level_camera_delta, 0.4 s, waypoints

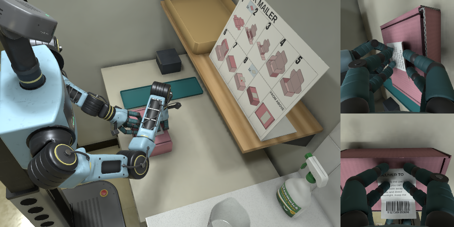R 7 1015 750, 0 100 1, 32 1 -95, 23, tips 18 -21 131, 19 18 131, -19 18 130, -19 -21 131. L -78 983 716, 77 64 4, -64 77 -3, 15, tips 18 16 131, 19 -15 131, -19 -15 131, -19 25 134. Base. Camera 1906, 4 78 63, 100 -6 0

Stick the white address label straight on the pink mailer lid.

R502511498499500499506t501498501i500504501m500504502r500499501 L494496499500500501502t500500500i500499500m500499500r500485492 B500500500
